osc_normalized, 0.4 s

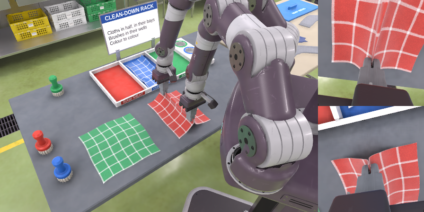R 438 -241 54, 0 0 -100, -57 -82 0, 3. L 279 -131 53, 0 0 -100, -57 -82 0, 2. Base. Camera 163 530 758, 26 -67 -70, -93 -36 1

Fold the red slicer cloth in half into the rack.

[-0.001, -0.006, 0.267, 0.000, 0.000, 0.000, 0.91, 0.006, -0.003, 0.276, 0.000, 0.000, 0.000, 0.92, 0.000, 0.000, 0.000]
